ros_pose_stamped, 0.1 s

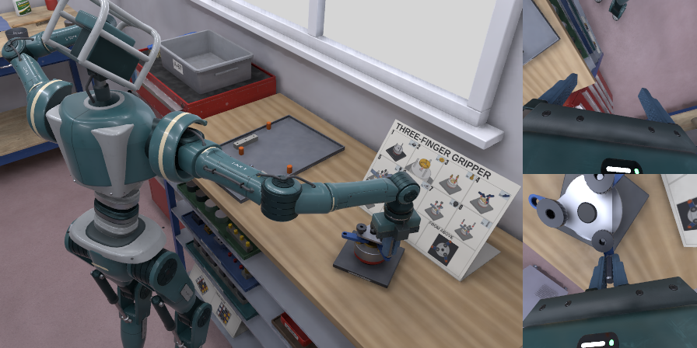R 171 -754 114, 0 0 -100, 64 -77 0, 11. L 330 249 297, 0 0 -100, -42 91 0, 110. Base. Camera -762 -862 1023, 71 37 -60, 45 -89 -1
right_pose: {position: {x: 0.1707, y: -0.7539, z: 0.1136}, orientation: {x: -0.941, y: -0.338, z: 0.000, w: 0.001}}
right_gripper: {position: 0.0112}
left_pose: {position: {x: 0.3303, y: 0.2489, z: 0.2969}, orientation: {x: -0.216, y: 0.976, z: -0.001, w: 0.002}}
left_gripper: {position: 0.1100}
base: {forward: 0.0000, left: 0.0000, turn_left: 0.000}

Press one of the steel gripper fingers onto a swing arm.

right_pose: {position: {x: 0.1710, y: -0.7543, z: 0.1108}, orientation: {x: -0.941, y: -0.338, z: -0.001, w: -0.001}}
right_gripper: {position: 0.0000}
left_pose: {position: {x: 0.3304, y: 0.2485, z: 0.2970}, orientation: {x: -0.216, y: 0.976, z: -0.001, w: 0.002}}
base: {forward: 0.0001, left: 0.0001, turn_left: 0.000}
